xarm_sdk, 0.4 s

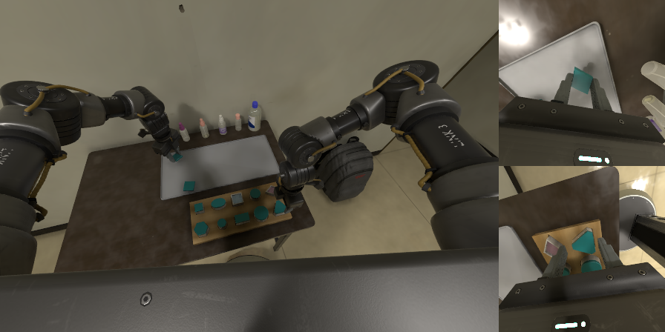R 366 -141 80, 0 0 -100, -98 -21 0, 58. L 619 304 50, 0 0 -100, 92 -40 0, 34. Base. Camera 121 -2 689, 56 -3 -83, -5 -100 0
right.set_servo_cartesian([366.1, -140.7, 80.2, -179.9, -0.2, -77.9])
right.set_gripper_position(449)
left.set_servo_cartesian([619.0, 304.0, 50.2, 179.7, 0.0, 66.2])
left.set_gripper_position(262)
base.move(0.0, 0.0, 0.0)

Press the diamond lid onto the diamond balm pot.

right.set_servo_cartesian([376.7, -207.6, 102.0, -180.0, -0.1, -77.9])
left.set_servo_cartesian([581.1, 214.7, 69.9, 179.9, 0.0, 66.1])
left.set_gripper_position(200)
